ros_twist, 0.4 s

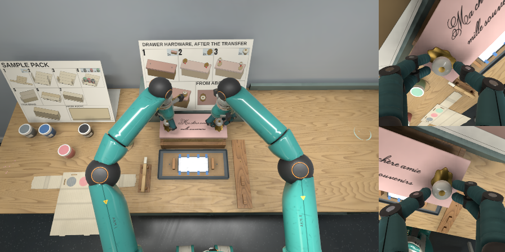R 630 -43 160, 0 0 -100, 36 -93 0, 34, tips 0 -26 145, 12 24 147, -12 24 146. L 633 168 159, 0 0 -100, -84 -54 0, 36, tips 0 27 145, 12 -26 147, -12 -26 147. Base. Camera 248 78 956, 42 0 -91, 0 -100 0

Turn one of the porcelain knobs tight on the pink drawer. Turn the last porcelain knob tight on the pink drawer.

right_twist: {linear: {x: -0.001, y: 0.002, z: -0.001}, angular: {x: 0.00, y: 0.00, z: 2.24}}
right_gripper: {position: 0.037}
right_thumb: {thumb_x: 0.000, thumb_y: 0.000, thumb_z: 0.000}
right_index: {index_x: 0.000, index_y: 0.003, index_z: 0.000}
right_middle: {middle_x: 0.000, middle_y: 0.004, middle_z: 0.000}
left_twist: {linear: {x: -0.001, y: 0.001, z: -0.001}, angular: {x: 0.00, y: 0.00, z: 2.23}}
left_gripper: {position: 0.036}
left_thumb: {thumb_x: 0.000, thumb_y: 0.000, thumb_z: 0.000}
left_index: {index_x: 0.000, index_y: 0.000, index_z: 0.000}
left_middle: {middle_x: 0.000, middle_y: 0.000, middle_z: 0.000}
cmd_vel: {linear: {x: 0.000, y: 0.000}, angular: {z: 0.000}}
